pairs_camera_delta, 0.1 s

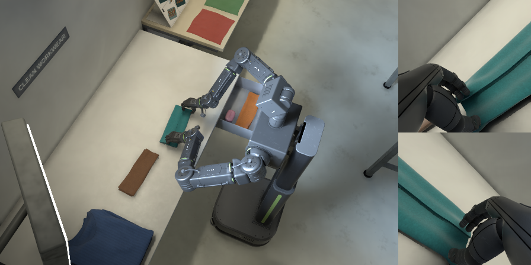R -66 -127 2131, -20 42 89, -92 -40 -2, 35, tips 13 16 104, 18 63 105, 4 64 105, -11 64 102, -23 67 92. L -139 45 2032, -20 42 88, 92 40 2, 35, tips 13 -16 104, 17 -63 105, 3 -64 105, -11 -64 103, -23 -66 92. Base. Camera 2641, 3 -49 -87

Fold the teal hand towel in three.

R: position x=+4 y=+10 z=+16 rotation rx=+0.4 ry=-0.8 rz=+0.5 grip=-9 thumb thumb_x=+1 thumb_y=+9 thumb_z=-1 index index_x=+0 index_y=-5 index_z=+0 middle middle_x=+0 middle_y=-3 middle_z=+0 ring ring_x=+0 ring_y=-1 ring_z=+0 little little_x=+0 little_y=-1 little_z=+0 | L: position x=+5 y=+10 z=+16 rotation rx=+0.5 ry=-0.8 rz=+0.5 grip=-9 thumb thumb_x=+1 thumb_y=-9 thumb_z=-1 index index_x=+0 index_y=+5 index_z=+0 middle middle_x=+0 middle_y=+4 middle_z=+0 ring ring_x=+0 ring_y=+1 ring_z=+0 little little_x=+0 little_y=+1 little_z=+0 | base forward=+0 left=+0 turn_left=+0.0
